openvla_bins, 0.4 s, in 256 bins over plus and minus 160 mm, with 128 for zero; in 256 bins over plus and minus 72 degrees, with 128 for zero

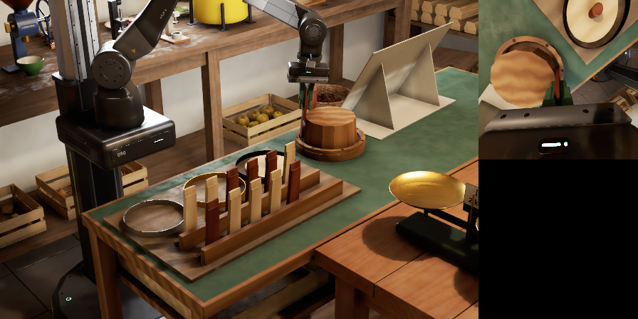R 189 -159 2071, -5 90 44, -100 -3 -5, 9. Base. Camera 936, -4 -89 -45

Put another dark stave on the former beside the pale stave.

129 139 133 128 128 128 63 128 128 128
